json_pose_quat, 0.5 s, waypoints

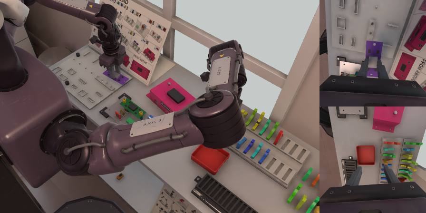R 525 -310 203, 0 0 -100, 99 13 0, 60. L 488 200 97, 0 0 -100, 99 13 0, 23. Base. Camera -72 -594 1038, 46 44 -77, 69 -73 0
{"right": {"position": [0.525, -0.310, 0.203], "rotation": [0.001, -0.659, -0.752, -0.002], "gripper": 0.060}, "left": {"position": [0.488, 0.200, 0.097], "rotation": [0.000, 0.660, 0.751, 0.001], "gripper": 0.023}, "base": [0.000, 0.000, 0.000]}

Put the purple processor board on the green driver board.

{"right": {"position": [0.524, -0.311, 0.203]}, "left": {"position": [0.442, 0.058, 0.086], "rotation": [0.005, 0.701, 0.713, 0.005], "gripper": 0.000}}
